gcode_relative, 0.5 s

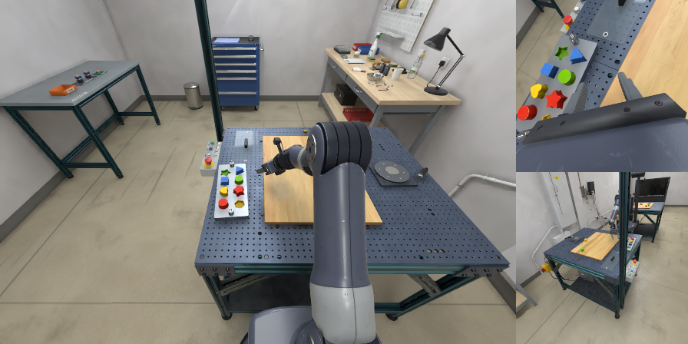R 691 125 95, 53 47 -71, 65 -76 -1, 59. Base. Head 0 43. Camera 25 154 691, 73 0 -68, 0 -100 0

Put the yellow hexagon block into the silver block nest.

G91 G1 X19.4 Y-118.3 Z-0.9 A0.8 B-1.5 C-3.8 S59.1
